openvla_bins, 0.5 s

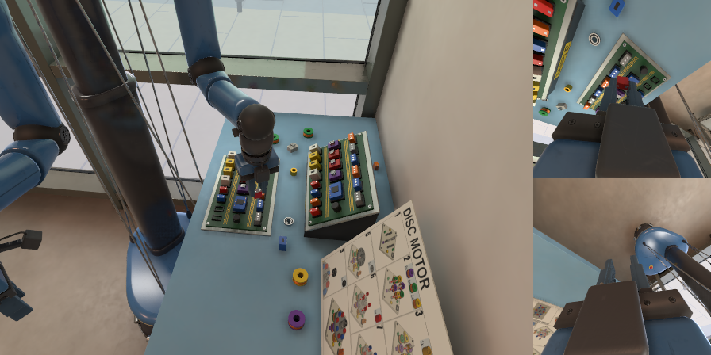R -450 228 581, 0 70 71, -71 -50 49, 30. L -25 29 839, -2 64 77, -93 26 -24, 21. Base. Camera 761, 0 -70 -72

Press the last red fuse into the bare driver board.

128 128 128 128 128 128 81 68 141 146 128 167 170 0 128 128 128
